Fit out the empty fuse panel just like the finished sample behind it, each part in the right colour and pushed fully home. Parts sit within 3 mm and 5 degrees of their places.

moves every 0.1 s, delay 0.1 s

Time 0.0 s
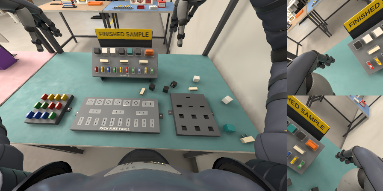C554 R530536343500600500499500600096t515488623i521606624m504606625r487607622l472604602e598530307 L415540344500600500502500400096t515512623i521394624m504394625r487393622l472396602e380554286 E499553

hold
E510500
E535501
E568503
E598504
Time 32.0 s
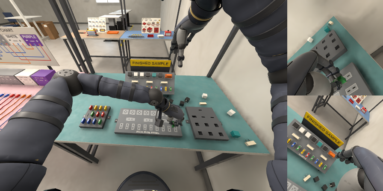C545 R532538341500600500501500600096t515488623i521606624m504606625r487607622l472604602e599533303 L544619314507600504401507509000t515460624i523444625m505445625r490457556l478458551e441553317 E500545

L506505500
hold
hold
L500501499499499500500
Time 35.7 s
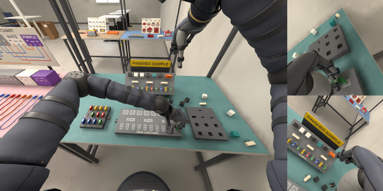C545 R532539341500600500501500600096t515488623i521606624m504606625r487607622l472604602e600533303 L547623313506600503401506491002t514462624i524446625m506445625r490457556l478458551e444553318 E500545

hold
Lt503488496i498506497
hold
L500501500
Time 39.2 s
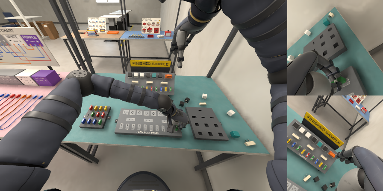C545 R532539341500600500501500600096t515488623i521606624m504606625r487607622l472604602e600533303 L547624314500600504400500498002t515462624i523445625m506445625r490457556l478458551e447552318 E500545

hold
hold
L500502500t502480492i498510496m500510494r500500501l500500501e501498500
L500504500t503472487i497513494m499513492e502499500
L500505500i497514494m499514492
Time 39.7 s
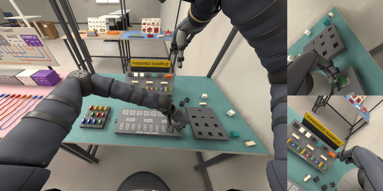C545 R532539341500600500501500600096t515488623i521606624m504606625r487607622l472604602e600533303 L548625314501600504400501498001t515461624i523445625m507445624r490457556l478458551e448552318 E500545

L499505500
L499505500t505473488r500500499
L499506500l501500499
L499507500
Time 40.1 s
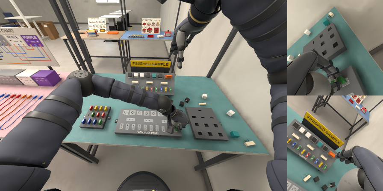C545 R533539341500600500501500600096t515488623i521606624m504606625r487607622l472604602e600533303 L548626314501600504400501498000t514461624i522445625m508445624r490457556l478458551e448553318 E500545

L499508500
hold
hold
L499507500
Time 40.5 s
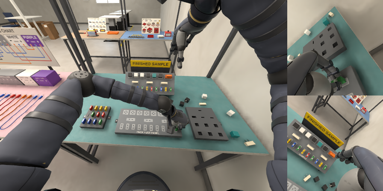C545 R533539341500600500501500600096t515488623i521606624m504606625r487607622l472604602e600533303 L548626314501600504400501498000t514461624i522445625m508445624r490457556l478458551e448553318 E500545

hold
hold
L499508500
L499509500m497515491
L499510500
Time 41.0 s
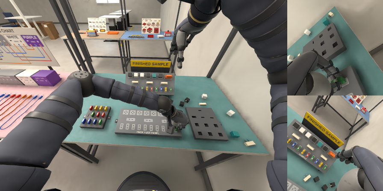C545 R533539341500600500501500600096t515488623i521606624m504606625r487607622l472604602e600533303 L548626314501600504400501498000t514461624i522445625m507445624r490457556l478458551e448553318 E500545

L499511501
L499510502t507472487m501514492
L498509501
hold
